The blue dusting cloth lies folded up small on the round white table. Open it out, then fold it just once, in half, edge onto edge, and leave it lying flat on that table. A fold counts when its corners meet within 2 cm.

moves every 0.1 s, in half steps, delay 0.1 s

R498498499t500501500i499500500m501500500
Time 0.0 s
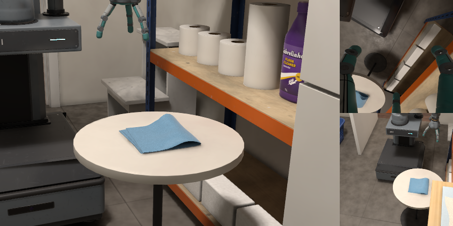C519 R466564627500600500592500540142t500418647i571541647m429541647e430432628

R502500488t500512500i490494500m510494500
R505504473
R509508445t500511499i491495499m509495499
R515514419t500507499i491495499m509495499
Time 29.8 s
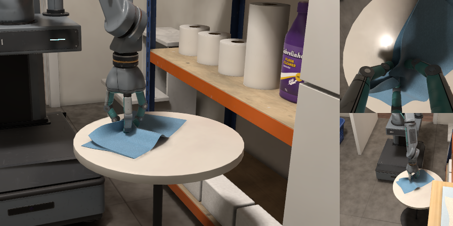C519 R475604528500600500595500469026t500487648i522513647m479513647e441479563

Rt500503500
Rt500498501
Rt500498501
hold
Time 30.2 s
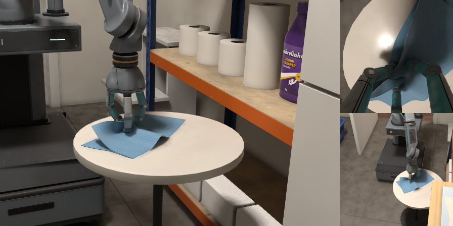C519 R475604528500600500595500469022t500493646i522513647m479513647e441479563

R497494500
R497484500
R497480500
hold
hold
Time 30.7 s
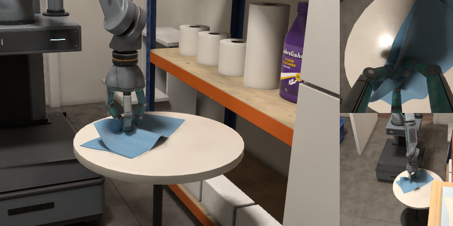C519 R475602528500600500595500469022t500492647i522513647m479513647e441478564

hold
hold
hold
hold
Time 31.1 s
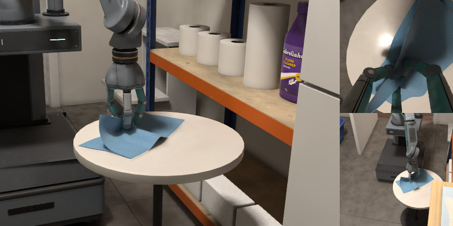C519 R475601528500600500595500469022t500492647i522513647m479513647e441477564

Rt500505497i495497500m505497500
Rt500507495i492495499m508495499
Rt500506496i492495499m508495499
Ri491494498m509494498
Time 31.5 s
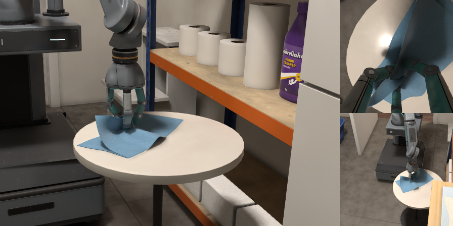C519 R475601528500600500595500469015t500496644i518511647m482511647e441477564

Ri491494497m509494497
Ri490494497m510494497
Ri490494496m511494495
Ri489494496m512494495
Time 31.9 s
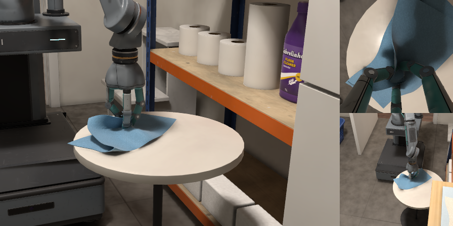C519 R475601528500600500595500469006t500497643i513508647m486507647e441477564

Ri488494495
hold
Ri488494494m513494494
hold
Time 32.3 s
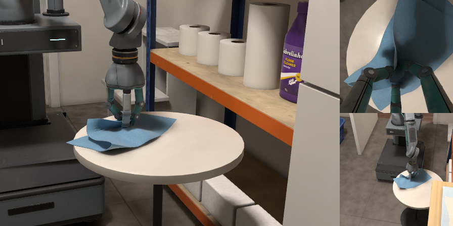C519 R475601528500600500595500469006t500496644i513507647m487506648e441477564

hold
hold
hold
hold
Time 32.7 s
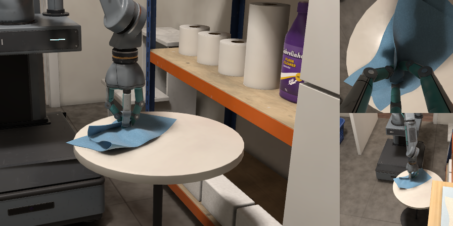C519 R475601528500600500595500469006t500495644i513506647m487506648e441477564

hold
hold
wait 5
R503480500
R510460498
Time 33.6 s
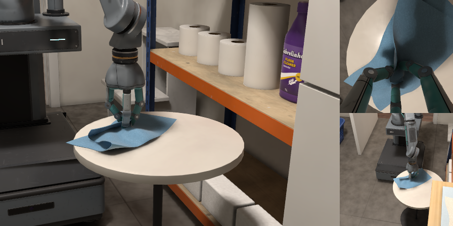C519 R475601528500600500595500469006t500495644i513506647m487506648e441477564

R521434494
R535414490
R557406482
R579404477
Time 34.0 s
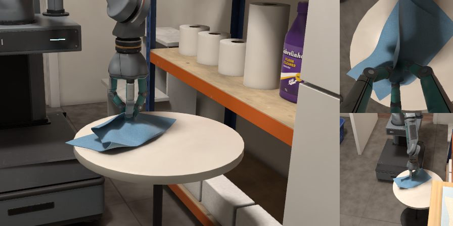C519 R478593527500600500595500469006t500495644i513506647m487506648e440473566

R600418471
R613436467
R624462463498500499500
R628486461495500493500
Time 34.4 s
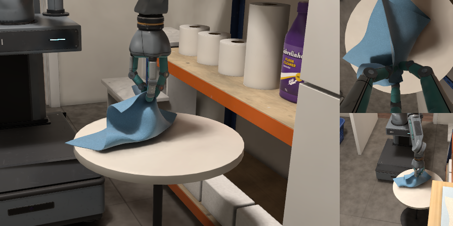C519 R492580523500600500595501469006t500496644i513506647m487506648e444475568

R624516463489500485500
R618542468481500476500
R601566472477500471500
R582582477479500469500
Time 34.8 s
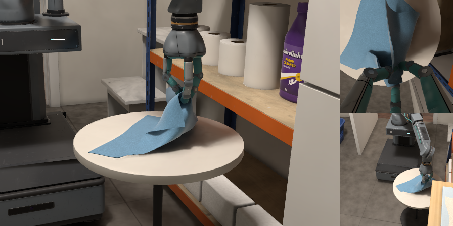C519 R512581516505600496595494469006t500496644i513506647m487506648e451495567

R558586483482500475500
R539582488485500480500
R523568491490500487500
R512552495493500489500
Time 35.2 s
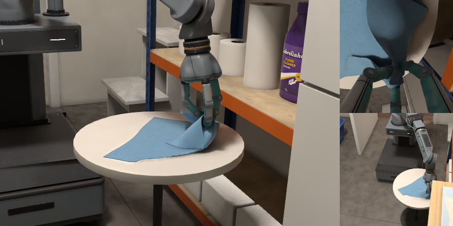C519 R523594513517597486593479470006t500496644i513506647m487506648e454506568

R505532497
R503516500
hold
hold
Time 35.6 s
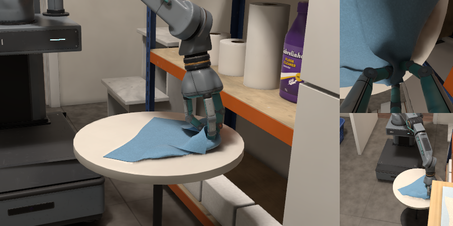C519 R525601512521596483592475471006t500496644i513506647m486506648e455510568

hold
hold
hold
Rt500491500i506504499m495505499
hold
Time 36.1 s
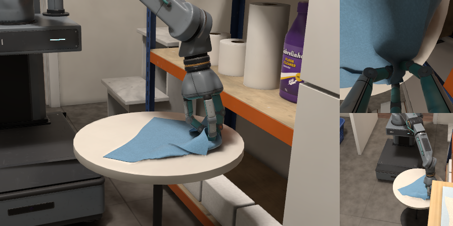C519 R525601512522596483592474471006t500496644i513506647m486506648e455511568

Rt500489501m495505499
Rt500486502i507505500m493505499
Rt500485502i508505500m493505500
Rt500485502i509505500m492505500
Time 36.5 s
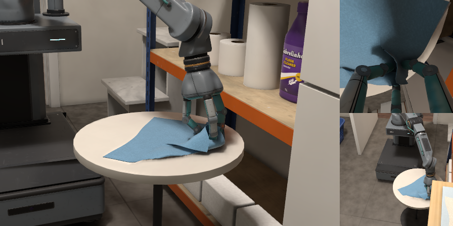C519 R525601512522596483592474471023t500484645i519510646m482510646e455511568

Rt500484502i510506501m490506501
Rt500484501i510506501m490506501
Rt500486500i510506500m490506500
Ri509506500m490506500
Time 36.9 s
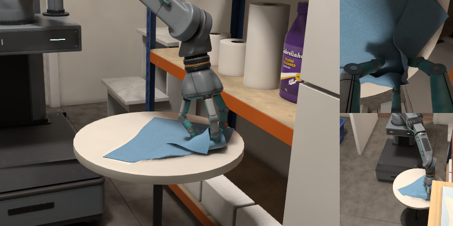C519 R525601512522596483592474471053t500463647i529517647m471517647e455511568

hold
Ri504502500
hold
hold
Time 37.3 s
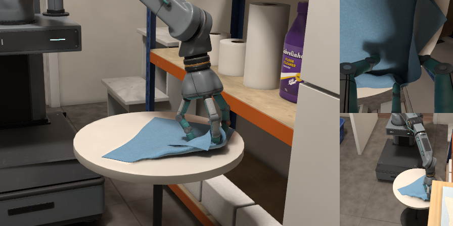C519 R525601512522596483592474471072t500456647i538522647m462522647e455511568

hold
hold
R500478500
R501458498
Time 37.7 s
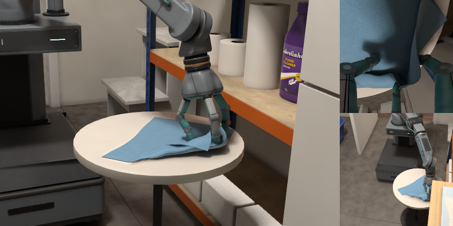C519 R525601512522596483592474471073t500456647i539522647m462522647e455511568

R498428499
R494410501500504500500
R482422503503524500500
R471446507507548501500
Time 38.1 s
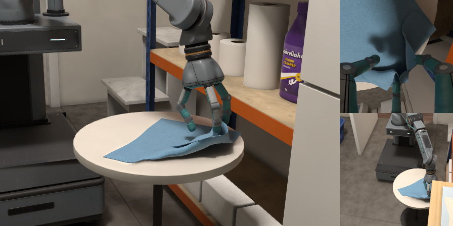C519 R525593512522596483592474471073t500455647i539522647m462522647e454504568

R458474510510570500500
R449490512512580502500
R442498514512586502500
R439504514512586502500
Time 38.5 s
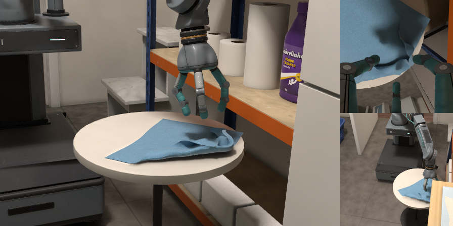C519 R520587513516597481578476443073t500455647i539522647m462523647e453494569

R436504515512588502500
R436504515512588502500
R434504513512588502500
R434506513512588502500
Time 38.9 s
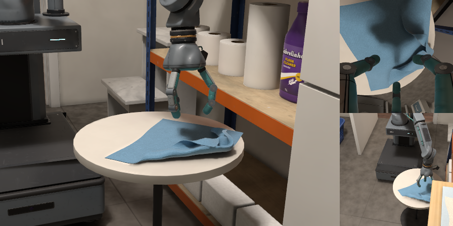C519 R510588516507598482543481412073t500455647i539522647m462523647e452489570

R434504513512588502500
R434504513512588502500
R436506515512588502500
R437506513512588502500
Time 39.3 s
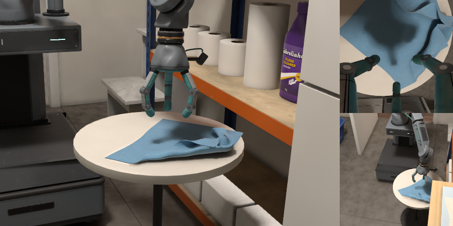C519 R500589518499599487497487401073t500455647i539522647m462523647e449485569

R439504511512584502500
R441504511512580502500
R449504512510568500500
R457502508507556501500
